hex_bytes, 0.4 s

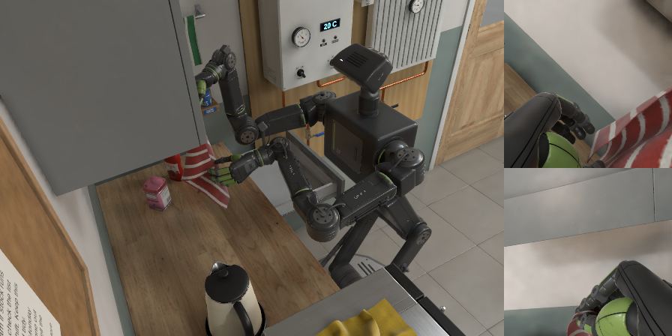R -235 593 1042, -1 57 -82, -93 -30 -20, 0, tips 14 42 124, 21 50 126, 4 49 127, -12 47 122, -28 49 109. L -195 785 1001, -92 22 33, 34 0 94, 34, tips 15 -23 124, 21 -72 125, 4 -72 125, -13 -73 121, -28 -75 109. Base. Camera 2002, -6 62 78, 100 9 0

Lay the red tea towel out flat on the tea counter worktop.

800800800800800800FEC8008008008008008008008008008008008008008008008057A689D8388097F6A1C8008388078067E680080080280C800800800800800800800800800
